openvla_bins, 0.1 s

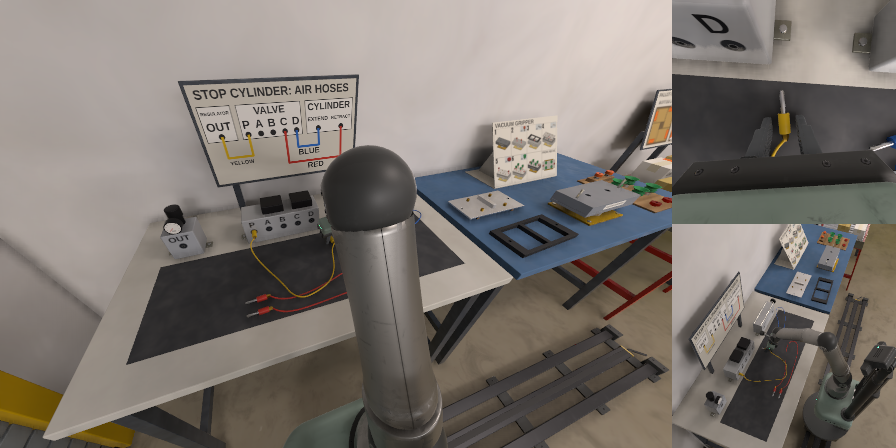R -14 50 786, -16 54 83, 89 -29 36, 31. Base. Head -18 39. Camera 1399, 0 -78 -63

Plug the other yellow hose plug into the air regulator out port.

128 128 128 128 128 128 0 128 128 128 128 128
